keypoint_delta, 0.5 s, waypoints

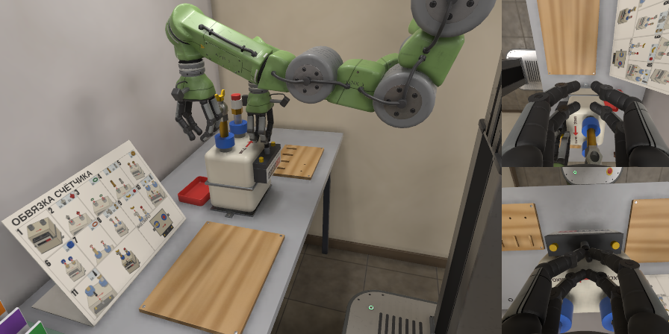R 1 442 1027, -1 100 -1, -36 -1 -93, 1, tips 19 -6 145, 18 11 145, -18 6 145, -18 -4 145. L -150 339 848, 0 100 0, -93 0 37, 15, tips 19 15 147, 18 -15 146, -18 -15 146, -18 15 147. Base. Camera 1370, -3 46 89, 100 7 0

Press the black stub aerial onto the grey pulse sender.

R500501501499499498502500506t500522487i500468481m500469479r500531479 L499501501495499502503499498t500500500i500500500m500500500r500500500 B500500500
